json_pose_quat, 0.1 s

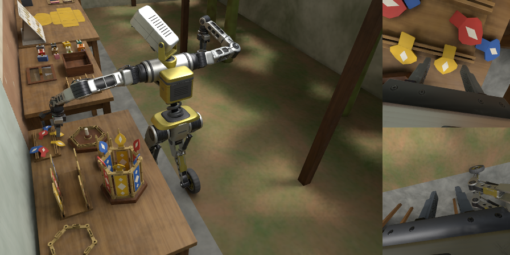R 344 -436 296, 0 0 -100, -100 9 0, 39. L 192 661 41, 2 21 -98, 100 -7 0, 66. Base. Camera -1370 711 1233, 65 -42 -63, -50 -86 5
{"right": {"position": [0.344, -0.436, 0.296], "rotation": [0.000, -0.675, 0.738, 0.001], "gripper": 0.039}, "left": {"position": [0.192, 0.661, 0.041], "rotation": [0.072, -0.728, -0.677, -0.078], "gripper": 0.066}, "base": [0.000, 0.000, 0.000]}

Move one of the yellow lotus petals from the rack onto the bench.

{"right": {"position": [0.345, -0.436, 0.296]}, "left": {"position": [0.191, 0.660, 0.032]}}
